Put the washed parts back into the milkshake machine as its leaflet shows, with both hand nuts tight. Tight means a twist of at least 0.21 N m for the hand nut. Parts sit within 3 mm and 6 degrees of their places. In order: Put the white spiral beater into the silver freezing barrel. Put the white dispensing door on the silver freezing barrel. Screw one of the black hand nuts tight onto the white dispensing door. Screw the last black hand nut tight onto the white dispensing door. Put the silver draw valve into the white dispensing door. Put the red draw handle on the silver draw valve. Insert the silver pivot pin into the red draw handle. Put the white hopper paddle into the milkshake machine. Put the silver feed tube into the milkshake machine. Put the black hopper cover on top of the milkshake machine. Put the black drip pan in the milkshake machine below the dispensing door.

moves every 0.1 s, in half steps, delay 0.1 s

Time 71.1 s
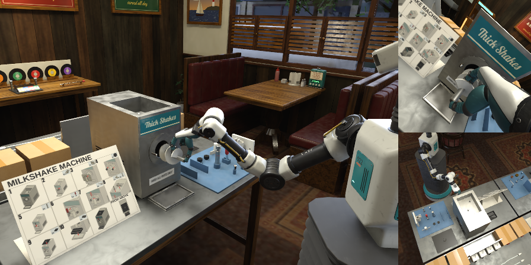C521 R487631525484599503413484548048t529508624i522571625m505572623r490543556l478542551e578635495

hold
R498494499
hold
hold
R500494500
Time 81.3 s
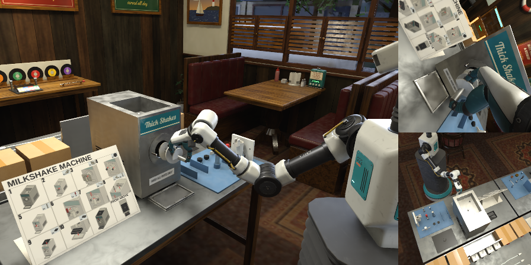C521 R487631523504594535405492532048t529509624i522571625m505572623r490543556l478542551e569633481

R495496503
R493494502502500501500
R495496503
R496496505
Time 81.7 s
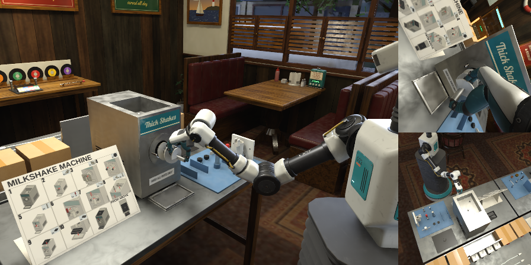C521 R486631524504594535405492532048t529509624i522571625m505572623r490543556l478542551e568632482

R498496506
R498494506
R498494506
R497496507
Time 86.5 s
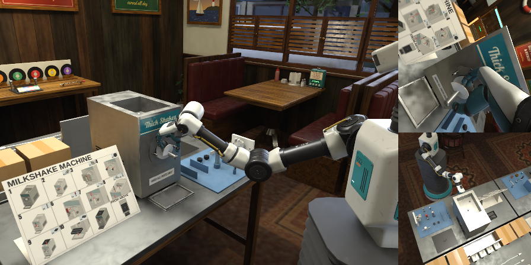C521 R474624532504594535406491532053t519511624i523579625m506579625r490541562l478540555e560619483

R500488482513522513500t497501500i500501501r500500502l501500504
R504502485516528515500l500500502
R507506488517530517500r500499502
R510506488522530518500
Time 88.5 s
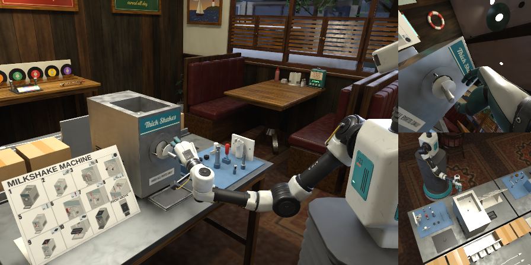C521 R484629525470532590460410519052t515513624i524580626m506580625r490541565l479539560e589651475

R516522490525470507500
R518522491523468503500
R518522494521466499500
R519518495521464496500
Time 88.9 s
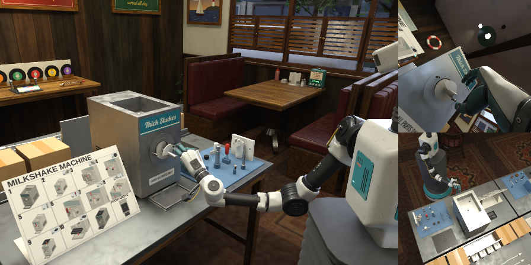C521 R486634523451516586463407495052t515513624i524580626m506580625r490541565l479539560e601654484

R520512498518464494500
R520508498515466491500
R517502498513470490500
R514498496510476490500
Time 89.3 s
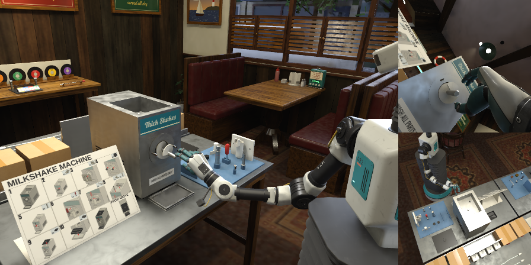C521 R489637522433509573462411476052t515513624i524580626m506580625r490541565l479539560e612653496

R509494495508482493500
R507494495504490495500
hold
R501496498
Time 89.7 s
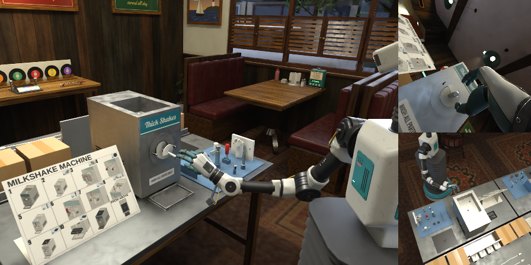C521 R490636522426509566461414468052t515513624i524580626m506580625r490541565l479539560e615651501

hold
hold
hold
R491498508502500507500t500505500i500495500m500495500
R479500516504500514500
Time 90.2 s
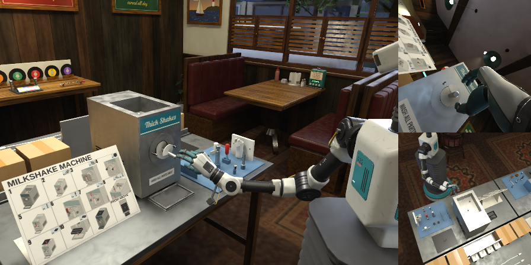C521 R490636522426508567462413468050t515514624i523579626m506579625r490541565l479539560e615651501

R468504523505500517500t500505500i500495500m500495500
R465506524504500514500t500504500i500494500m500495500
R468502523t500504500
R475496521t500504500
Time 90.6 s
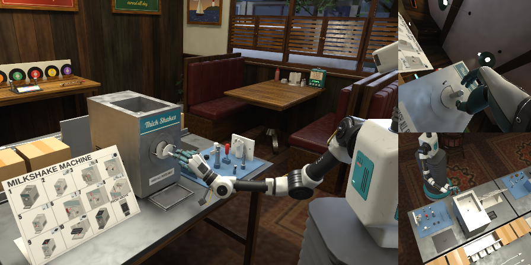C521 R483638527425499567470411465037t515520624i523572626m506572625r490541565l479539560e606649501

R486494511t500505499i500497499m500497499
Rt500502500i500500499m500499500
Ri500501500m500501500
Rm500501500
hold
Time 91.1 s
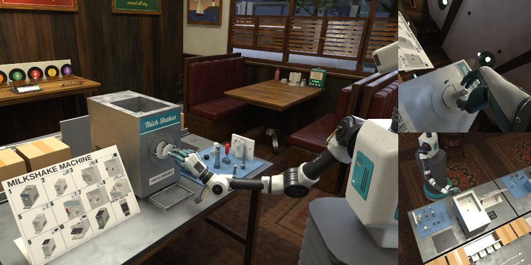C521 R481637529425500567470411466033t515523624i524571626m506571625r490541565l479539560e604648501

hold
Rt500505500i500495500m500496500
hold
Rt500505500i500494500m500496500
Rt500504500i500494500m500496500
Rt500504500i500494500m500496500
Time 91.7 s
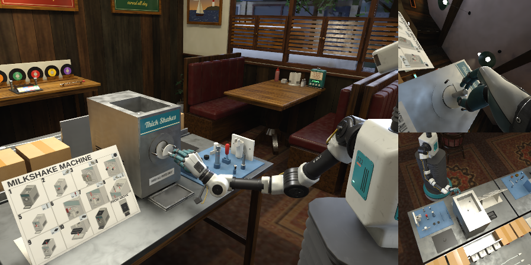C521 R481637529425500567470411466022t515529624i524564626m506566625r490541565l479539560e604648501

Rt500504500i500494500m500496500
Rt500504500i500494500m500496500
Rt500504500i500494500m500496500
Rt499504500i500494500m500498500
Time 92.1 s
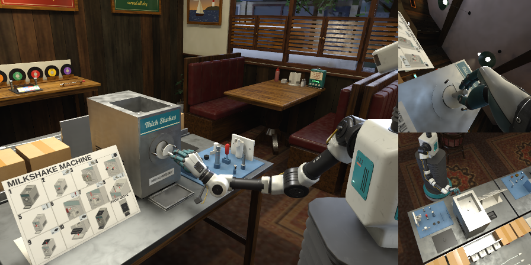C521 R481637529425500567470411466012t516533625i524557626m506562625r490541565l479539560e604648501

Rt500501500i500496500m500499500
Rt501511497i499495498m500495498r500500499l500500499
Rt502521491i498491495m500490495r500500497l500500497
Rl501500497
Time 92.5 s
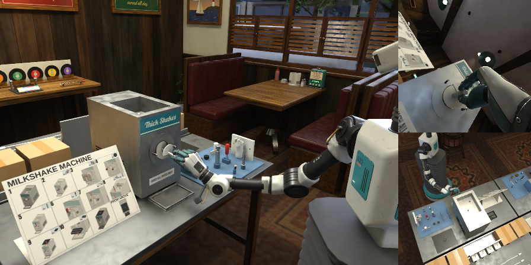C521 R481638529425500567470411466007t516535624i524554625m506561625r490541564l478540558e604648501

Rt502519493i498492497m499489496r500500497
Rm499489496r500500497l501501498
Rl500500498
Rr500500497l500500498
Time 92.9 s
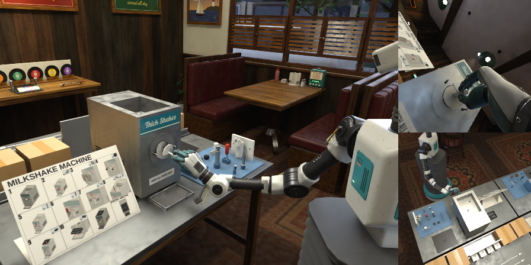C521 R481637529425500567470411465007t516535624i524553625m506561625r490541561l479540555e604648501

Rl500500498
Rr500501497l500501498
hold
R501494498498500499500l500501498
R500492500497500495500m500489495r499501499
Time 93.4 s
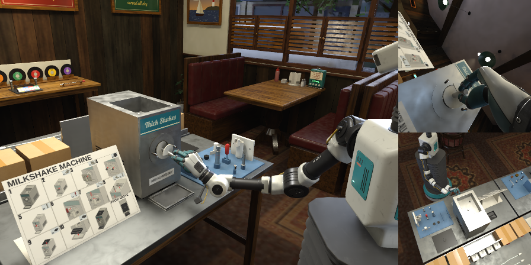C521 R481637529425500567470411466006t516535624i524553625m506561625r490541557l479541553e604648501

R502490501497500495500
R502490501497500495500
R502490501495500496500t501519493r500501499l500501499
R499490502494500495500
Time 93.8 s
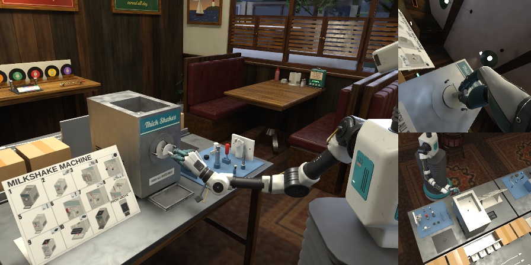C521 R481637529425504566467411468007t516535624i524553625m506561625r490542557l478541551e605648502

R499490502494500495500
R497492503497500495500
R494492508499502494500
R486490514501502493500t501520492m499488495
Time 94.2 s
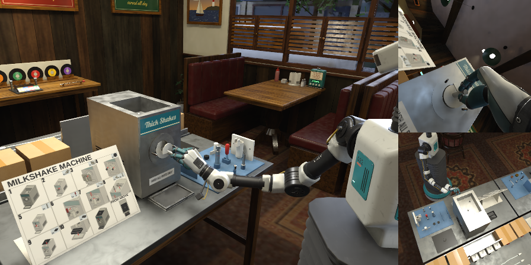C521 R480636530426508566464412470007t516535624i524553625m506561625r490543556l478542551e604647503

R478492521503500493500
R474494523506500492500t502521492
R474494523508500493500t502522492i498492497
R477494522506500492500m500487495
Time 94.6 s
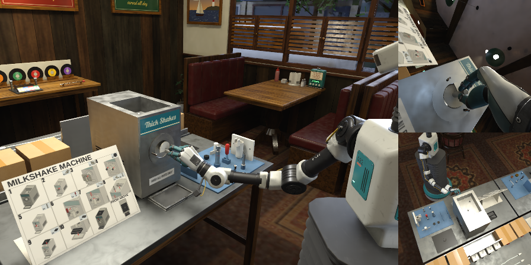C521 R476635534426510567459414468006t516535624i524553625m506561625r490543556l478542551e600644504

R486496514t501522491m500487494
Rt501523491i498491496m500486494
R501496498t501524490i497491496m499485493
Ri497491496
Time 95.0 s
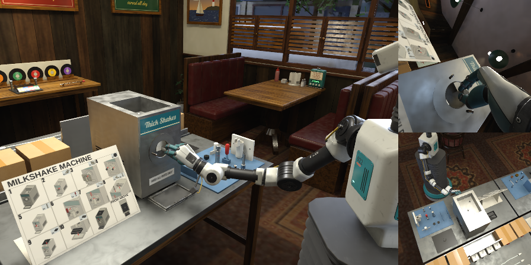C521 R473635537427510567457416466006t516536624i524552625m506561625r490543556l478542551e598643505

Rt502525489
Rt502526489i498490496
Rm500484493
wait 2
R500496500503500500500
R497494503
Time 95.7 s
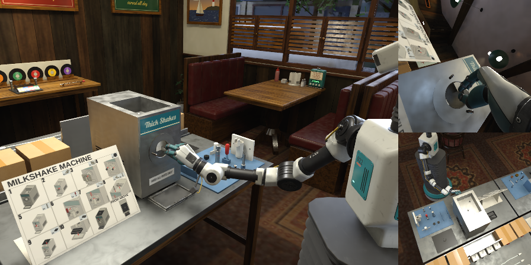C521 R473635537427510567457416466005t516536624i524552625m506561625r490543556l478542551e598643505

R495494506503500497500
R494494508503500497500
R492494507503500497500
R492496507503500497500
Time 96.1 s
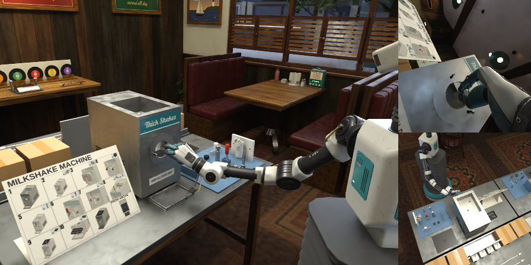C521 R472635538427510567456418464005t516536624i524551625m506561625r490543556l478542551e597642506

R491496508
R491496508
R491496508
R492496507
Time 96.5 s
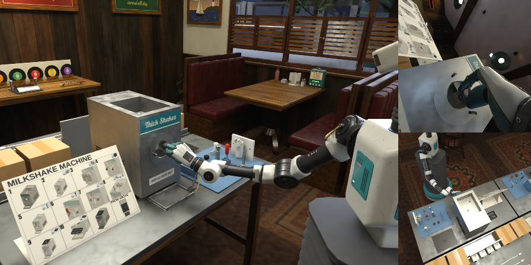C521 R469635540427510567455418463005t516536624i524551625m506561625r490543556l478542551e594640506

R495496506
R495496506
R492496507
R492496507i497492497m499484492
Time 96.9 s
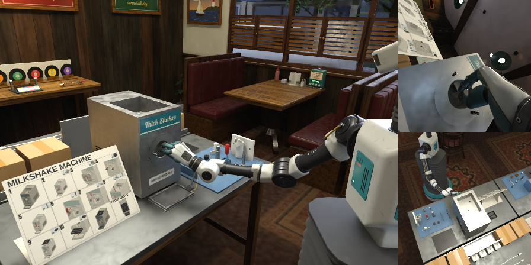C521 R468635541427510567455418463005t516536624i524551625m506561625r490543556l478542551e593639506

R492494507
R492492507
R495492503
R503494497
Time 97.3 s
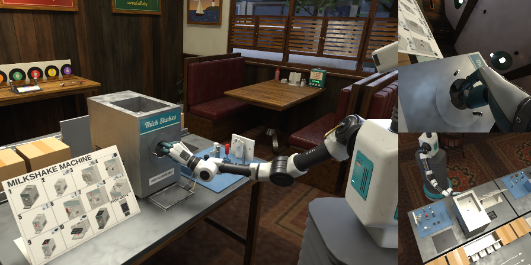C521 R466635542427510567455419463005t516536624i523551625m505560625r490543556l478542551e591638506

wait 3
Rt501526488i498492496
hold
hold
R501496498
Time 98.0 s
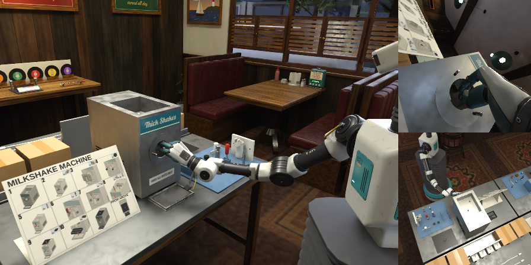C521 R466635542427510567455418463005t516536624i523552625m505561625r490543556l478542551e591638506

R499496502
hold
hold
R499496502t500526489i499493497
hold
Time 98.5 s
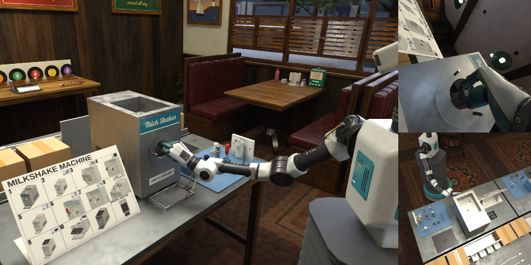C521 R466635543427510567455418463004t516536624i524550624m505561625r490543556l478542551e590638506

hold
R501496498500500500500
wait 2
Rt499525489i498495498m501483492
R503496497
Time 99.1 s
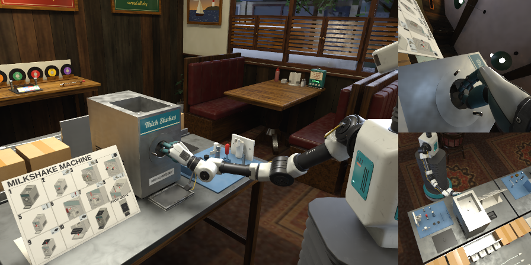C521 R466635543427510567455418463004t516537624i523550624m505561625r490543556l478542551e591638506

hold
Rm499484493
hold
Rt500523490i499496498m498485493
Rt500510496i499498499m499493497
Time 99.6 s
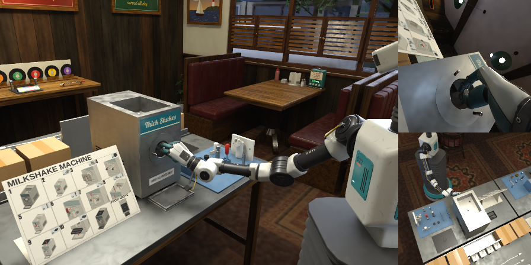C521 R466635542427510567455418463004t515537624i523550624m507562625r490543556l478542551e591638506

Rt500499500i500501500m501500500
Rt500497500i500503500m501502500
Rt500496500i500505500m501504500
Rt500490500i501519501m500511500r500498502l500499501
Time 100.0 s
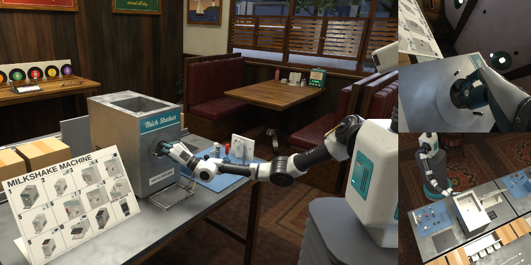C521 R466635542427510567455418463009t515534624i523552624m507564625r490543556l478542551e591638506

Rt500489500i500519500m499508500r500498506l501497503
Rt500491500i500513500m499501500r500500505l501498506
Rt500497501i500503501r500499503l500499504
R513492487t500501501i500499501r500500502l500500502
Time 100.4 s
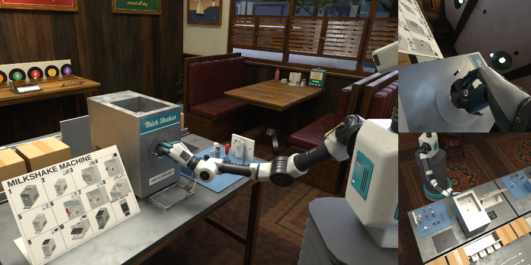C521 R466635542427510567455418463033t515523624i524571624m507570625r490541561l479540555e591638506

R529492474t500502500r500500502l500500502
R548492469500504500500r500500502
R561492475500510500500r500500502
R571494501498520499500r500500502l500500502
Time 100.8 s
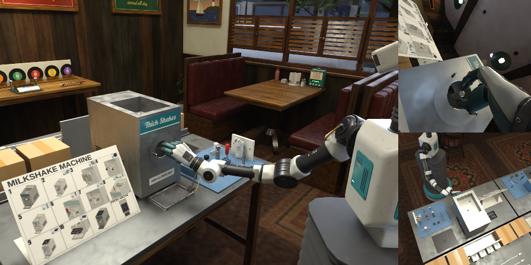C521 R472634539428510568455418464030t515524624i524570625m507569625r490541563l478540557e599643506

R577498532496530499500r500500502
R580496557493536499500l501500501
R584492568493540499500
R584488574491538498500
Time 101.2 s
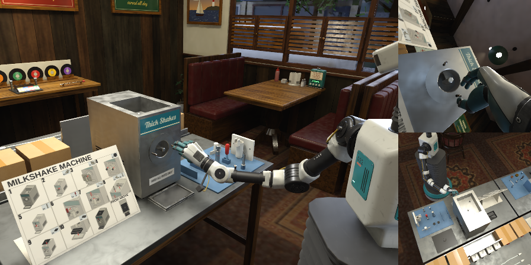C521 R488634546442514580448418477030t515524624i524570625m507569625r490541565l479540559e609646507

R588486576488538498500
R588490579487538497500
R591494579485538496500
R587500581484538492500
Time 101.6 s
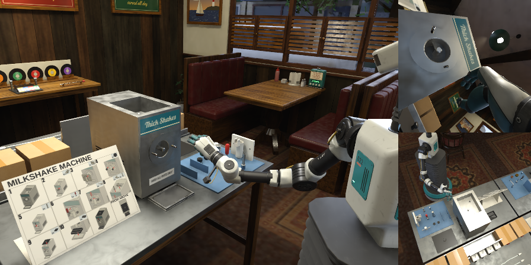C521 R505634562463522590443418497030t515524624i524569625m507569625r490541565l479540559e617645511

R581502581480536489500
R574504580479534485500
R568506575478532482500
R561508570478530480500
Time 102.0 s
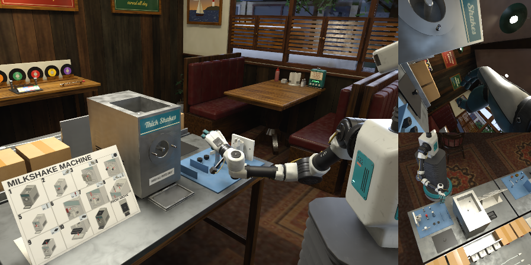C521 R521636578486537592438425521030t515524624i524569625m507569625r490541565l479540559e622640518

R555512568476528478500
R552516566476526475500
R549520563475522474500
R550522562476520473500
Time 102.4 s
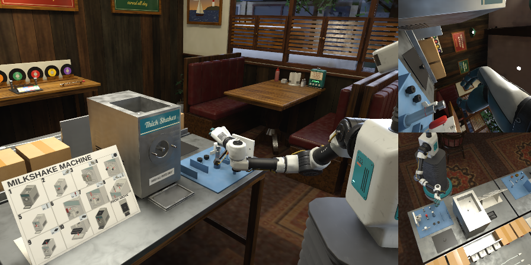C521 R532640591508551585432440543030t515524624i524569625m507569625r490541565l479540559e623634524

R549522563474516471500
R551522564473514473500
R548520567472512475500
R553520571469510475500
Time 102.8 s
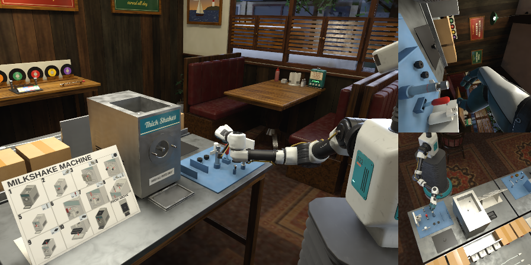C521 R542646604528562573428462559030t515524624i524569625m507569625r490541565l479540559e623627529

R556520574468508476500
R562520576468504479500
R562520576467502484500
R554514567472500490500
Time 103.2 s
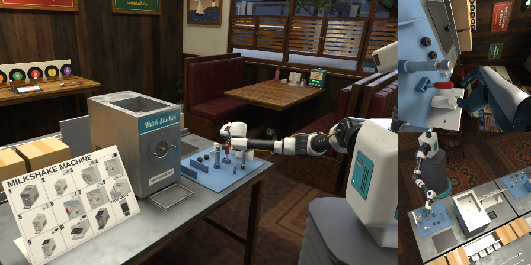C521 R553651618541571558427488567030t515524624i524569625m507569625r490541565l479540559e621619534

R544508551477500497500
R526504529487498500500
R514498511
hold
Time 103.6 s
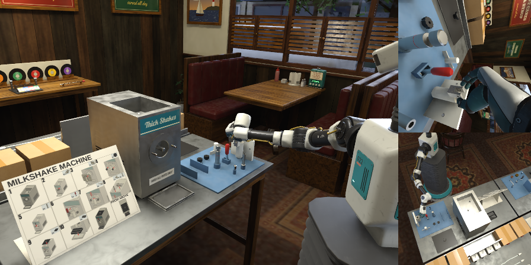C521 R560654628543576548427500568030t515524624i524569625m507569625r490541565l479540559e619615536

R501494496500500500500
R501496496
hold
hold
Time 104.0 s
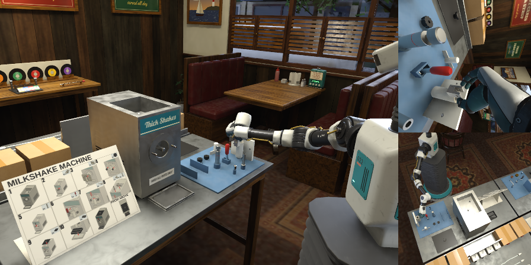C521 R560654628543577547426500568030t515524624i524569625m507569625r490541565l479540559e619615536

hold
R511516506t500491500i500509500m500509500
R520534516t500486500i500514500m500514500
R525542523
